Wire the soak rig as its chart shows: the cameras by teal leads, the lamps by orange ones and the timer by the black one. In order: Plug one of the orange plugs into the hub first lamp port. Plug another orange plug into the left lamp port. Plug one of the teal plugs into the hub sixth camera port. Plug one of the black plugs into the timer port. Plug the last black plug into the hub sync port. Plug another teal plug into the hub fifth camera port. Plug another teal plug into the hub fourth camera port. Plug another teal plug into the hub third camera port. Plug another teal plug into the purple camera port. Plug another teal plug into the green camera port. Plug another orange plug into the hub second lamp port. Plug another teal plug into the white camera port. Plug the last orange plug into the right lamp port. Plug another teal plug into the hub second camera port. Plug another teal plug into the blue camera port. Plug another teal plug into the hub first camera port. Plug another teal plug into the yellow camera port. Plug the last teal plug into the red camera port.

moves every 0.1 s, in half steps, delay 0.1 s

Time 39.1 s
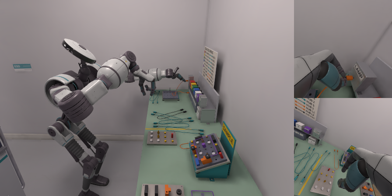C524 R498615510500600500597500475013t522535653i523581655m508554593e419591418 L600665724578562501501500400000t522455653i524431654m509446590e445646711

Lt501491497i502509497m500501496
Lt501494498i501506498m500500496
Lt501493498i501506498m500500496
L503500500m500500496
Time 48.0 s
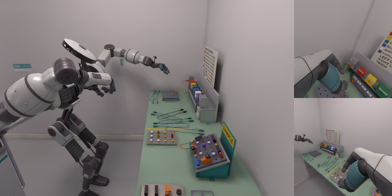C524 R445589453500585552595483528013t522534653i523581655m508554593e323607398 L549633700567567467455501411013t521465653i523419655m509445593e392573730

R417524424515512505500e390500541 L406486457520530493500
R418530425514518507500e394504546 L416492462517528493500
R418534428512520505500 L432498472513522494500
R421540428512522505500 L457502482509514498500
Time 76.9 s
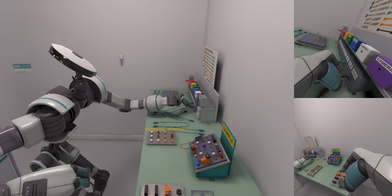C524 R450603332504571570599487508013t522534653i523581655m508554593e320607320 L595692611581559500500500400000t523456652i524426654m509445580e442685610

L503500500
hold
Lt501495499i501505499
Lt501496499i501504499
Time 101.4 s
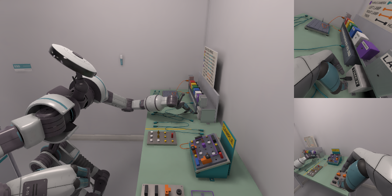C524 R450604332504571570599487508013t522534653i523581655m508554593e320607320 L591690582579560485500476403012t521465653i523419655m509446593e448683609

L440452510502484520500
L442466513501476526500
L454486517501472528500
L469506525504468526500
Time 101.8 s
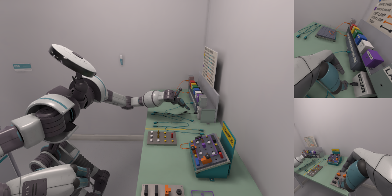C524 R449603332504571570599487508013t522534653i523581655m508554593e320607320 L580682585573567493512477403012t521465653i523419655m509446593e449679612

L481514530509466519500
L488516526511470512500e529496482
L492514521509478508500
L495512515508482503500
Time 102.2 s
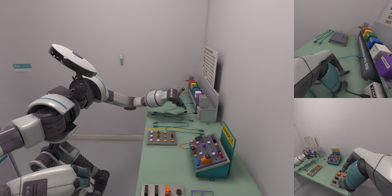C524 R450604332504571570599487508013t522534653i523581655m508554593e320607319 L574684591564576510535484408012t521465653i523419655m509446593e455679608

L499510508507486502500e520450523
L498514513508484503500e525394558
L491520526510480505500e527372564
L488532529508480506500e524396543
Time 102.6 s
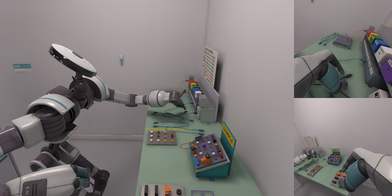C524 R450603332504571570599487508013t522534653i523581655m508554593e320607320 L574686594561576522545490411012t521465653i523419655m509446593e459669612

L491530524505484503500e519430521
L495524515503490503500e511462509
Le505484503
L498504501
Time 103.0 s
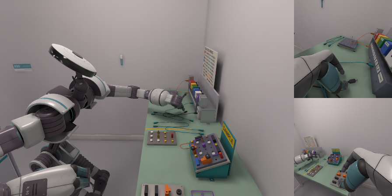C524 R450603332504571570599487508013t522534653i523581655m508554593e320607319 L571692599556576533555495417012t521465653i523419655m509446593e462654618

hold
hold
L519506510
L537514518
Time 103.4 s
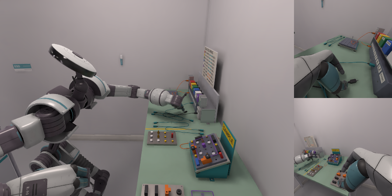C524 R450603332504571570599487508013t522534653i523581655m508554593e320607320 L571692599556576533555495417012t521465653i523419655m509446593e462653618

L545520521501500502500
L541522520
L527524516
L514526507
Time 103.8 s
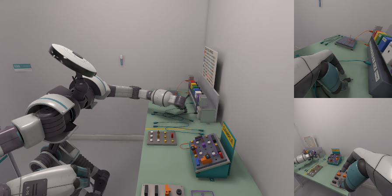C524 R450604332504571570599487508013t522534653i523581655m508554593e320607320 L579696603555577533556496417012t521465653i523419655m509446593e466655615

L503528503
L501524502e498500501
L500516500e497498503
hold
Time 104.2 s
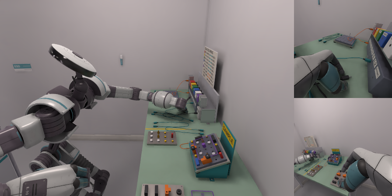C524 R450603332504571570599487508013t522534653i523581655m508554593e320607320 L581701604555577533556496417012t521465653i523420655m509446593e466656614

L502510499498502501500t500500501
hold
Li499499501
L501508502t499498500i499502500
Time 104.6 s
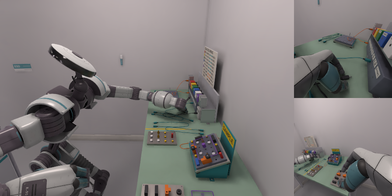C524 R449604332504571570599487508013t522534653i523581655m508554593e320607320 L580701604555576533555496416011t522464653i524419655m509446593e466656614

L501506502t499495500i500504500
L503506500t499494500i500505500
Lt499494500i500505500
Lt499494500i500505500
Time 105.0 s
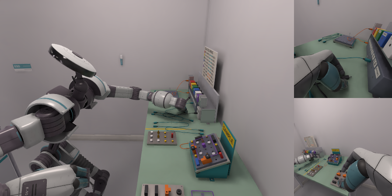C524 R449604332504571570599487508013t522534653i523581655m508554593e320607320 L581701604555577533555496416006t522460654i524423655m509446593e466656614

Lt499494499i500505500
Lt499494499i501505500
Lt499498499i500502499
Lt500493498i501506498m500500499
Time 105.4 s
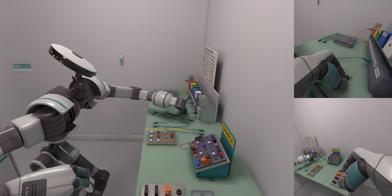C524 R449603332504571570599487508013t522534653i523581655m508554593e320607320 L581701604555577533555496416000t522457654i524427656m509446593e466656614

Lt500488496i502511496m500501496
Lt500485495i502514495
Lm500500496
Lm500500496
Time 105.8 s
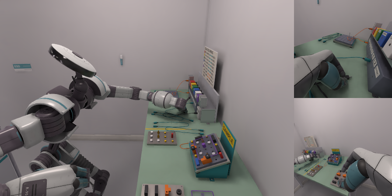C524 R449604332504571570599487508013t522534653i523581655m508554593e320607320 L581701604555577532555496416000t523455653i524427655m509446589e466656614

Lm500500496
Lm500500496
L498502501
L496492498m500500496
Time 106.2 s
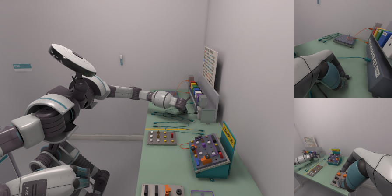C524 R449604332504571570599487508013t522534653i523581655m508554593e320607320 L581701604555577532555496416000t523455653i524428655m509446585e466656614

L493480495
L488458489t501489497i502511497m500500496
L481440487500502500500t502493498i501507498m500499497
L478420487500506500500t502494499i501506499e490468522
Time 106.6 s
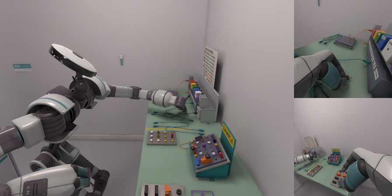C524 R450603332504571570599487508013t522534653i523581655m508554593e320607320 L579695603555577532555496416000t521455653i524427655m509446580e466655615

L477408489498512501500t502493498i501507498m500499499e484460530
L480398496497518500500t501491497i501509497e481448536
L489400502496526501500t502489497i502511497
L498410513496532501500t502488496i502512496
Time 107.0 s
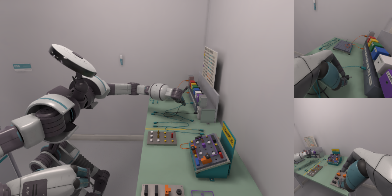C524 R450604332504571570599487508013t522534653i523581655m508554593e320607319 L575679600558577527548495412000t522456653i524427655m509445579e463647621

L503428521496536501500t502490497i502510497
L505448530494536500500t501491498i501509497
L505464536490536498500t502490497i501510497
L499482541487536498500t502488496i501511496
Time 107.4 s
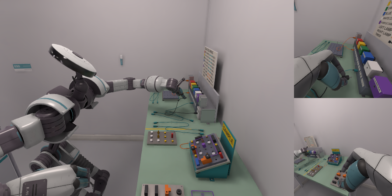C524 R450604332504571570599487508013t522534653i523581655m508554593e320607320 L575664603562578511527493404000t522456653i524427655m509445579e454637629

L494500545486534496500t502486496i502512496
L503536540485528495500i502513495
L519572531488522495500
L538594519489514496500e491508502
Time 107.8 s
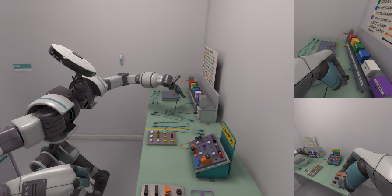C524 R449603332504571570599487508013t522534653i523581655m508554593e320607320 L576666611564576488503483402000t522455653i524427655m509445579e440629638

L549596510493508498500
L548580503496504498500
L537566500499504498500
L525542502
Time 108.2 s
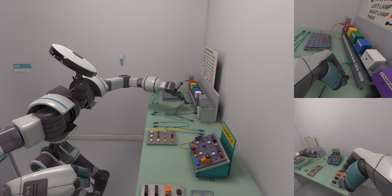C524 R450604332504571570599487508013t522534653i523581655m508554593e320607320 L585683613563575481497479402000t522455653i524428654m509445579e441633636

L516530500
L508516501
Lt502490497i501509497
Lt502494499i500505499
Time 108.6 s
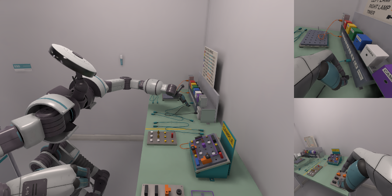C524 R450603332504571570599487508013t522534653i523581655m508554593e320607320 L588688613563575481496479402000t522455653i524428654m509445579e444637634

L500502500t502494498
hold
Li501507498
L502500499
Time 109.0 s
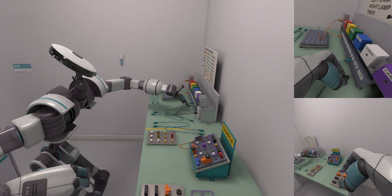C524 R450603332504571570599487508013t522534653i523581655m508554593e320607320 L588688613564575481496479402000t523455653i524426655m509445579e444637634

L509502498500500503500
L517504495500498506500
L522506494500498506500
L525506492501498504500
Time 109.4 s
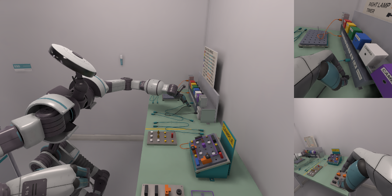C524 R449603332504571570599487508013t522534653i523581655m508554593e320607320 L590689612562576481497478402000t523456653i524427655m509445579e446639633

L520504496
L516502497500500503500
L508500501
L506498500500500500500
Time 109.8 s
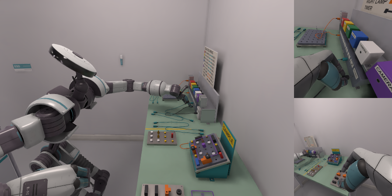C524 R450604332504571570599487508013t522534653i523581655m508554593e320607319 L594690611560578482498479402000t523456653i524427655m509445579e451641630

L502500499
hold
hold
L501502502
L503504503
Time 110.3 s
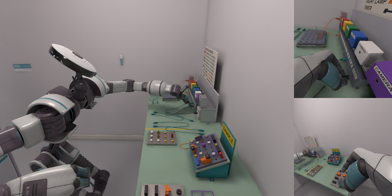C524 R450603332504571570599487508013t522534653i523581655m508554593e320607319 L594690611560578482498479402000t523456653i524427655m509445579e451642629

L504508502
L507508502
L507506502
L507504502
